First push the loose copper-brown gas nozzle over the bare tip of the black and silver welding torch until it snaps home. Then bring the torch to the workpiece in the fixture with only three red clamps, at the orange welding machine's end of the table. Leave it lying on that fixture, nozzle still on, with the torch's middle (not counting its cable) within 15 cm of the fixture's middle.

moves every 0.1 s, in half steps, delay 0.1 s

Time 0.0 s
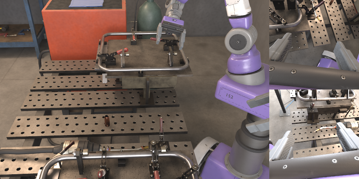C535 R538623502485550415403476503094e587539520 L587631395432566532532489594094e673540404

hold
R500504500 L500504500
R500512500e500512500 L500512500e500512500
R500526500e501526499 L500524500e501526501
R500536500e501538499 L500536500e501538501
R500546500e499542501 L500546500e499542499
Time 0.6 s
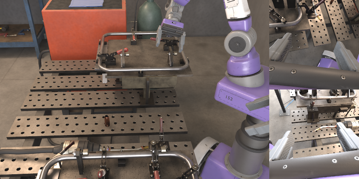C535 R538627502485550415403476504094e587541521 L587635395432566532532488594094e673543404

R500552500e494546503 L500552500e494546494
R500550500e494546503 L500550500e496544496
R500544500e499542501 L500546500e499542499
R500538500e501540499 L500540500e501540501
R500540500e501540499 L500540500e501542501
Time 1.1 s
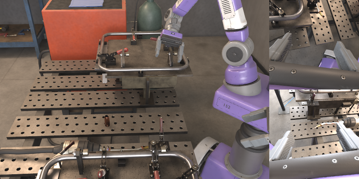C535 R538640502485550415403476503094e586553521 L587647395432566532532489594094e672554403

R500542500e500542500 L500540500e501542501
R500542500e500542500 L500542500e500542500
R500542500e500542500 L500542500e500542500
R500542500e500542500 L500542500e500542500
R500542500e500542500 L500542500e500542500
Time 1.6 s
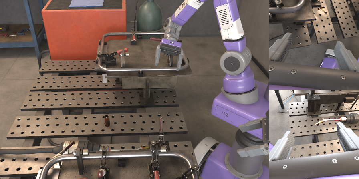C535 R538651502485550415403476503094e586564521 L587659395432566532532489594094e672566403

R500542500e500542500 L500542500e500542500
R500542500e500542500 L500542500e500542500
R500540500e503542500 L500540500e501542501
R500536500e506540497 L500536500e503540503
R500528500e508536494 L500528500e507538507
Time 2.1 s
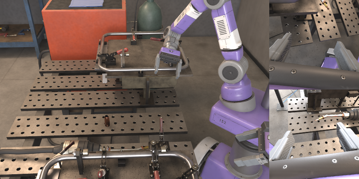C535 R538662502485550415403476503094e586576521 L587670395432566532532488594094e672577403

R501516501e507522496 L500516500e506524506
R500506500
hold
hold
hold
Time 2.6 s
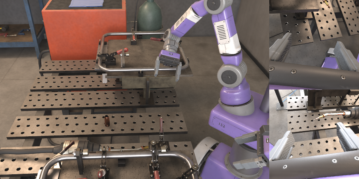C535 R538665502485550415403476503094e587581520 L587672395432566532532489594094e674582404

hold
R462524485507514504476
R423546472513526510500
R408556465516532510500
R406554467516534510500
R407554469514534511500
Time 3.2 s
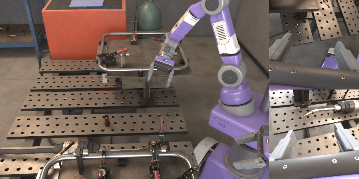C535 R525673497470555422406471516077e584582521 L587673395432566532532489594094e673582404

R409554472513534510500
R415556478507534507500
R418556483501534504500
R422556490496534501500
R428556496490534499500
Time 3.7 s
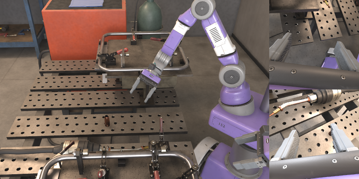C535 R502687490445557439416463540070e571589523 L587673395432566532532489594094e673582404

R434558505480534497500
R436558513473534496500
R442560522467534493500e442572527
R446560526463534492500
R446560529460536492500
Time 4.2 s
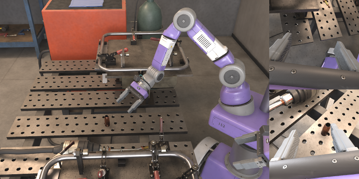C535 R484703491431550448431477569070e554604526 L587673395432566532532489594094e673582404

R449556526462532493500
R469536520476520496500
R494502503499500499500 L493498507
hold
hold
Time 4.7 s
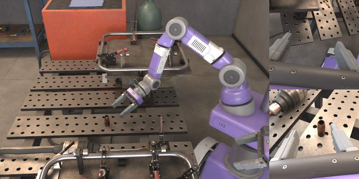C535 R478709493425543449441493581070e548614530 L587673395432566532532488594094e673582404

hold
hold
R499502499500500500500
R501498493
R504496487
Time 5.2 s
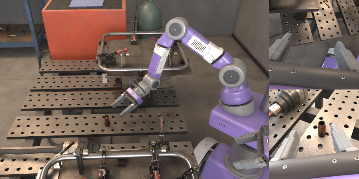C535 R478709492425543449441494581070e548614529 L587672395432566532532489594094e673582404

R506490486
R503494492
hold
hold
hold
R494506503496514499486
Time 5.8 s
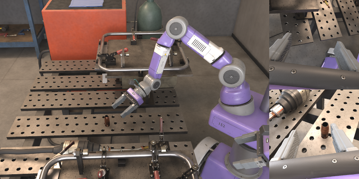C535 R478708490425543449441494581070e549613528 L587672395432566532532489594094e673582404

R487514504493526499500
R479528504492526500500
R469542506494522500500
R462548504496518499500
R460548500497514500500
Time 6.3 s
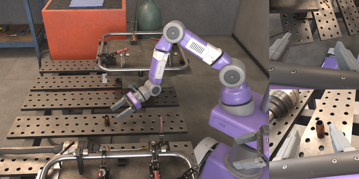C535 R474713491418541461456498590057e544619526 L587672395432566532532489594094e673582404

R459540496
R462530490500504500500
R463522486
R466520486
R479514490
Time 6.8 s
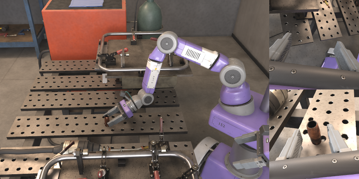C535 R463723489415541466462500593056e538630523 L587672395432566532532489594094e673582404

hold
hold
hold
R499500501500500500460
R499500501500500500460
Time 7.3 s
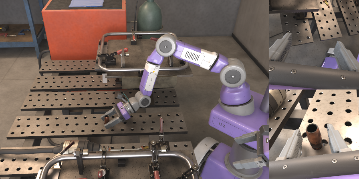C535 R461725488415541466463500593056e537632522 L587672395432566532532489594094e673582404

R500500500500500500460
hold
R500500500500500500460
R500500500500500500467
hold
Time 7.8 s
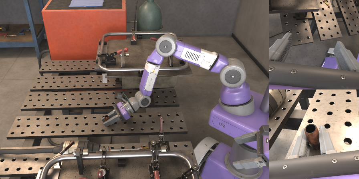C535 R460725488415541466463500593024e537632522 L587672395432566532532489594094e673582404

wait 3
R501472499500498500500
R506448494503494500500
R513444482511484503500
R520458469520472503500
R525470460525462503500
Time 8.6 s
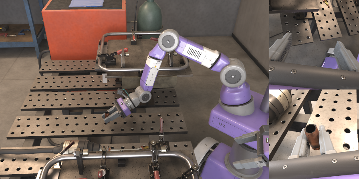C535 R462717486417541463457496590024e540625522 L587672395432566532532489594094e673582404

R529474456527458504500
R534476455528458506500e516468499
R534478455530456504500
R534478455530456504500
R534478455530456504500
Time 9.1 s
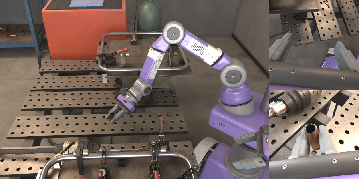C535 R470710475432550446429474565024e544615520 L587672395432566532532489594094e673582404

R534478455530456504500
R534480457530456504500
R534480457530456504500
R534480460530456504500
R535482462530456504500
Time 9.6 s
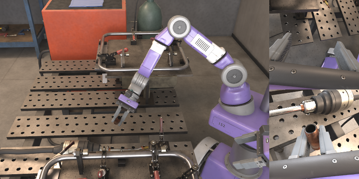C535 R479704463454564439412458522024e548607516 L587672395432566532532489594094e673582404

R537484466530456507500
R537486469531456508500
R538488473531458508500
R538490476531458508500
R539494480530458510500
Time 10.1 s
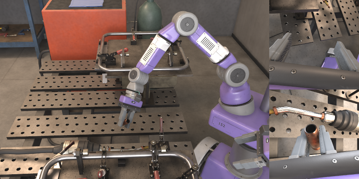C535 R489700454473578444416452474024e552599506 L587672395432566532532489594094e673582404

R538498484528458511500
R540500488530458513500
R542504494530458513500
R541506498530460515500
R542512505527460518500
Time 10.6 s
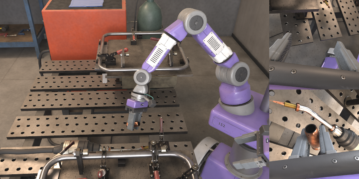C535 R499699451483590459440457433024e558594497 L587672395432566532532489594094e673582404

R547518512526460520500
R550526521526460522500
R550530527524460527500
R550532532524460527500
R551534534523462525500
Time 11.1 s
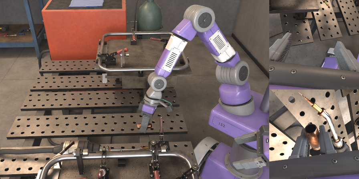C535 R512705455476593474478468408024e563589493 L587672395432566532532489594094e673582404

R551534531523462525500
R547532529521464524500
R528520520514476517500
hold
R501500501
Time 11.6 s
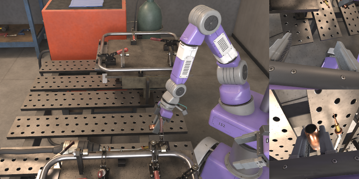C535 R523713463463591481514485402024e566588485 L587672395432566532532489594094e673582404

hold
R503502497501498499500
R520520486510490501500
R537536472518480507500
R545542466524476510500
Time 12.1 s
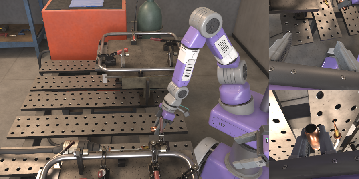C535 R526716461463592484519490402024e566589481 L587672395432566531532489594094e673582404

R544542467523476508500
R531534472518480507500
R514526474514486506500
R497516477508492503500
R484508482504494501500
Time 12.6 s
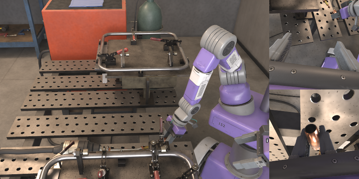C535 R534725453459591492536509407024e573597455 L587672395432566532532489594094e673582404

R473502485
R470502487
R469500486
R469498486
R473498490
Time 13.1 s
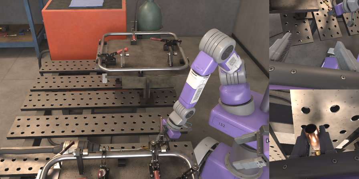C535 R527725449459591493538510408024e572600453 L587672395432566532532489594094e673582404

R477500492
R482500493
R484500493
R487500496
R487500496
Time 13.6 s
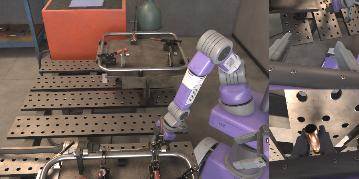C535 R521725447459591493538510408024e570601453 L587672395432566532532489594094e673582404

hold
hold
hold
R499500499500500500516
hold
R500500500
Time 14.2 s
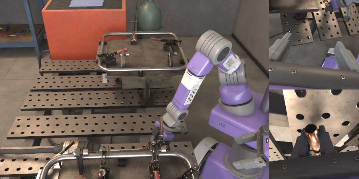C535 R520725446459591493538510408024e569601453 L587672395432566532532489594094e673582404

hold
hold
hold
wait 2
R513464504500500500540 L476526527503490489470
R524432510500502500540 L452554554504480476500
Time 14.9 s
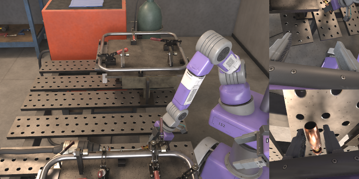C535 R520725446459591493538510408040e569601453 L586673395432566531531488594094e673582404

R518424515500502500540 L444564568506476472500
R497436517499504501540 L445562570506474472500
R458456517496510504540 L447560571507474473500
R419474519494516506540 L448554575507474479500
R398486515493518507530 L451548578508472483500
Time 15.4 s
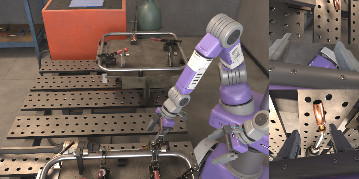C535 R517708450457590493533508406071e578590462 L572689414444580522506477597094e654584406

R394490505493516507500 L454542581508470486500
R395492495493516507500 L457538586508470489500
R397496485493516507500 L458534588510470490500e443544480
R398498475493516507500 L458530585511468494500e438546495
R397498474492516506500 L459528586510470496500e434542516
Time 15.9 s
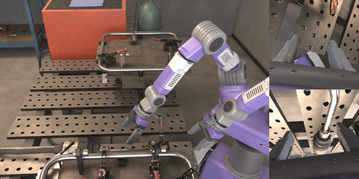C535 R489707449450587494517504402094e566597463 L560700436450585514476470592064e635592407

R395498469492514506500 L473518558506480497500e455526517
R395500467493514507500 L489506523
R397500462493514507500 L499500501
R401500464493514507500
R435500478496510504500
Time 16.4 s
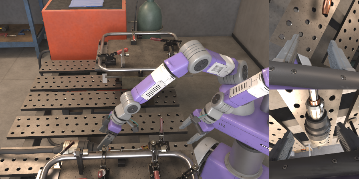C535 R461706441445584496503497400094e555613457 L555703446449586511464468588064e626598410

R475498492
hold
hold
R486520500 L500500500
R469538500
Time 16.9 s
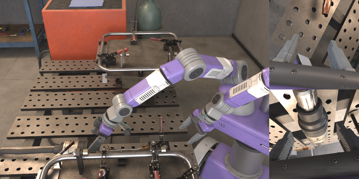C535 R455707439444583497500496400094e551620456 L555703446449586511465468588064e626598410

R462548502500502500500
R463544500
R466538500
R469534500
R472528500
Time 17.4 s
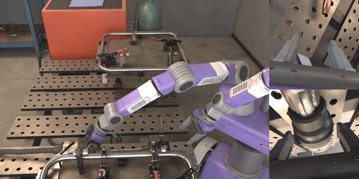C535 R446718439444583497499496400094e544635457 L555703446449586511465468588064e626598410

R473526499
R472524500
R473524499
R484514499
hold
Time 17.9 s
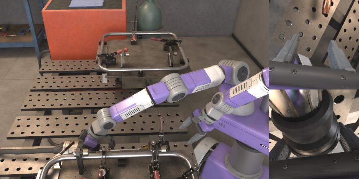C535 R439725439444583497499496400094e539650461 L555703446449586511465468588064e626598410

hold
hold
R500500500500500500460
R500500500500500500460
R500500500500500500460
hold
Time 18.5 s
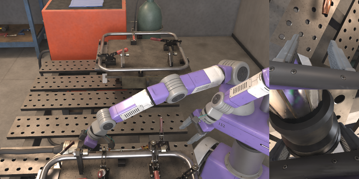C535 R438725439444583497500496400093e539652461 L555703446449586511465468588064e626598410

R500500500500500500460
R500500500500500500490
R500500500500500500490
R500500500500500500490
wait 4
R518500501
R537500503
R551500503
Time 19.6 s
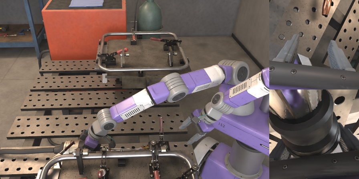C535 R440725439444583497500496400089e540650460 L555703446450586511465468588064e626598410

R557500503
R558500501
R558500501
R557500503
R562500500
